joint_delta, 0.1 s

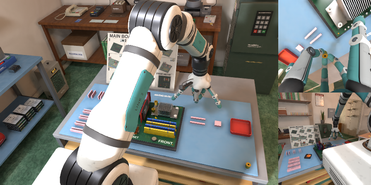R joints 17 44 88 0 48 -13, 638 -179 103, 1 -1 -100, 100 -7 1, 15, tips 0 -14 147, 104 -34 137, 9 13 147, -9 12 146, -101 -33 138. Torso joints 751. Base. Camera -115 -197 792, 70 28 -65, 29 -95 -10

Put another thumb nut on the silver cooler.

R454447578502480543486t500504498i502499498m498496498r502498499l500500500 B500500500
